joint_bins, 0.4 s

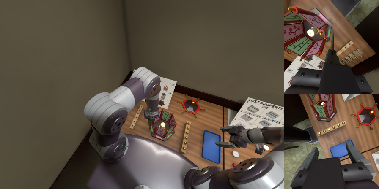R joints 39 9 61 79 30 47 -141, 358 -322 1132, 9 40 -91, 98 -21 0, 92. L joints -18 15 66 89 -31 7 -100, 346 108 1030, 7 5 -100, -52 86 0, 3. Torso joints 947. Base. Camera 8 27 1813, 54 23 -81, 39 -92 0

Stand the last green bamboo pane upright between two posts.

128 127 128 129 128 128 127 250 113 142 130 111 131 131 139 1 128 128 128 128
